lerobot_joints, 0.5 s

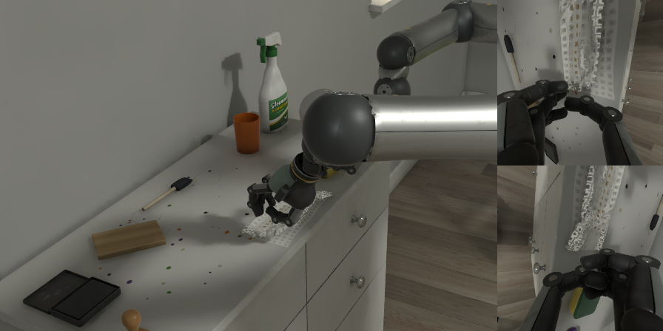R joints 84 26 -89 111 -73 -33 151, 560 -10 48, 49 21 -85, 81 26 53, 0, tips 0 22 106, 23 11 108, 0 17 147, -23 11 108. L joints 106 50 -118 119 -54 -26 145, 585 217 49, 53 -8 -85, -84 11 -53, 0, tips 0 -12 126, 23 -25 131, 0 -29 151, -23 -25 132. Torso joints 721. Camera -35 1238 776, 49 -75 -45, -85 -52 -5
{"right_j1.pos": 84.0, "right_j2.pos": 26.0, "right_j3.pos": -89.1, "right_j4.pos": 111.3, "right_j5.pos": -73.3, "right_j6.pos": -33.5, "right_j7.pos": 151.1, "right_grip.pos": 0, "right_thumb_x.pos": 0.0, "right_thumb_y.pos": 22.3, "right_thumb_z.pos": 105.9, "right_index_x.pos": 23.0, "right_index_y.pos": 10.8, "right_index_z.pos": 108.3, "right_middle_x.pos": 0.0, "right_middle_y.pos": 17.0, "right_middle_z.pos": 147.4, "right_ring_x.pos": -23.0, "right_ring_y.pos": 11.0, "right_ring_z.pos": 108.2, "left_j1.pos": 105.8, "left_j2.pos": 50.5, "left_j3.pos": -117.5, "left_j4.pos": 118.8, "left_j5.pos": -53.7, "left_j6.pos": -25.5, "left_j7.pos": 144.8, "left_grip.pos": 0, "left_thumb_x.pos": 0.0, "left_thumb_y.pos": -12.2, "left_thumb_z.pos": 125.9, "left_index_x.pos": 23.0, "left_index_y.pos": -25.0, "left_index_z.pos": 131.1, "left_middle_x.pos": 0.0, "left_middle_y.pos": -29.3, "left_middle_z.pos": 151.1, "left_ring_x.pos": -23.0, "left_ring_y.pos": -25.1, "left_ring_z.pos": 131.5, "t1.pos": 721.0}

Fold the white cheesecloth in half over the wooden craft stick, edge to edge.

{"right_j1.pos": 84.0, "right_j2.pos": 25.9, "right_j3.pos": -89.1, "right_j4.pos": 111.2, "right_j5.pos": -73.2, "right_j6.pos": -33.4, "right_j7.pos": 151.0, "right_grip.pos": 0, "right_thumb_x.pos": 0.0, "right_thumb_y.pos": 22.4, "right_thumb_z.pos": 105.2, "right_index_x.pos": 23.0, "right_index_y.pos": 10.8, "right_index_z.pos": 108.3, "right_middle_x.pos": 0.0, "right_middle_y.pos": 14.1, "right_middle_z.pos": 146.3, "right_ring_x.pos": -23.0, "right_ring_y.pos": 10.3, "right_ring_z.pos": 108.9, "left_j1.pos": 105.8, "left_j2.pos": 50.5, "left_j3.pos": -117.5, "left_j4.pos": 118.7, "left_j5.pos": -53.6, "left_j6.pos": -25.5, "left_j7.pos": 144.7, "left_grip.pos": 100, "left_thumb_x.pos": 0.0, "left_thumb_y.pos": 78.3, "left_thumb_z.pos": 143.8, "left_index_x.pos": 23.0, "left_index_y.pos": -101.5, "left_index_z.pos": 129.7, "left_middle_x.pos": 0.0, "left_middle_y.pos": -74.2, "left_middle_z.pos": 146.1, "left_ring_x.pos": -23.0, "left_ring_y.pos": -101.5, "left_ring_z.pos": 130.4, "t1.pos": 720.9}
